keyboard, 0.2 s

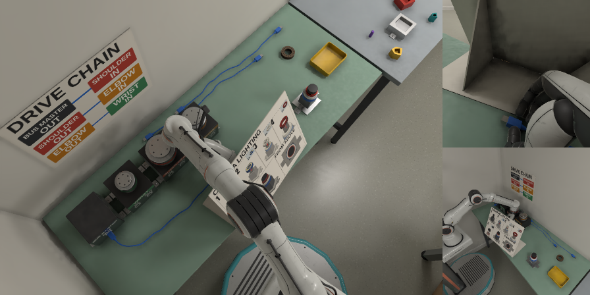R 21 1244 407, 22 95 22, 77 -4 -63, 10, tips 24 45 154, 25 90 157, 9 62 105, -14 57 94, -30 55 84. Base. Camera 1245, -1 94 34, 100 1 0

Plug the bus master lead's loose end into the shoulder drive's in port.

> f1 x3 index 1 -4 0
